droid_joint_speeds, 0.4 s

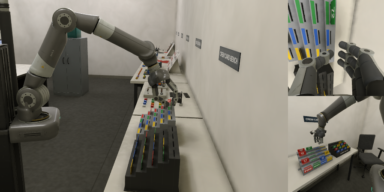R joints 14 20 11 97 -28 45 15, 713 -89 206, 43 -15 -89, 84 -30 46, 12, tips 0 -18 176, 30 16 178, 0 17 178, -30 16 178. Torso joints 655. Base. Camera 248 -1273 567, 26 93 -26, 97 -26 2

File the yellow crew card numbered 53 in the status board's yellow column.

[0.47, -0.13, 0.02, 0.20, 0.36, -0.15, -0.59, 0.92, 0.000, 0.000, 0.000, 0.000, 0.000, 0.000, 0.000, 0.000, 0.000, 0.000, 0.000, 0.000, 0.000, 0.000, 0.000, 0.000]
